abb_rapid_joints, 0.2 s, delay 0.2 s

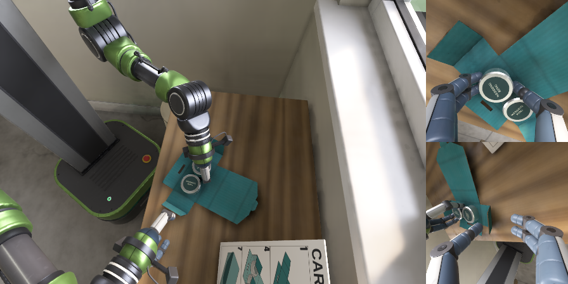R joints 3 28 60 70 -102 84, 603 -78 811, -9 51 -85, 14 -84 -52, 48, tips 0 -33 145, 12 32 146, -12 32 146. L joints -8 7 93 21 -66 146, 563 115 762, 0 0 -100, 78 -63 0, 47, tips 0 32 145, 12 -32 146, -12 -33 146. Torso joints 587. Base. Camera 734 -75 1380, -27 39 -88, 82 58 0
T_ROB_R: MoveAbsJ [3.3,28.1,59.8,70.5,-101.5,83.7], vmax, fine, tool0;
T_ROB_R: g_MoveTo 47.9;
T_ROB_R: Set_thumb [0.0,-33.1,145.3];
T_ROB_R: Set_index [11.5,31.9,146.5];
T_ROB_R: Set_middle [-11.5,31.8,146.4];
T_ROB_L: MoveAbsJ [-8.2,7.4,92.9,21.0,-65.7,146.4], vmax, fine, tool0;
T_ROB_L: g_MoveTo 47.0;
T_ROB_L: Set_thumb [0.0,31.8,144.9];
T_ROB_L: Set_index [11.5,-32.0,146.4];
T_ROB_L: Set_middle [-11.5,-32.7,146.4];
Set_torso [587.5];
Set_base [0.0,0.0,0.0];

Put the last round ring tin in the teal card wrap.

T_ROB_R: g_MoveTo 69.7;
T_ROB_R: Set_thumb [0.0,-44.1,145.3];
T_ROB_R: Set_index [11.5,42.7,146.4];
T_ROB_R: Set_middle [-11.5,42.6,146.4];
T_ROB_L: MoveAbsJ [-8.2,7.5,92.7,21.1,-65.7,146.2], vmax, fine, tool0;
T_ROB_L: g_MoveTo 55.1;
T_ROB_L: Set_thumb [0.0,36.7,145.1];
T_ROB_L: Set_index [11.5,-36.5,146.6];
T_ROB_L: Set_middle [-11.5,-37.3,146.6];
Set_base [-0.1,0.0,0.0];
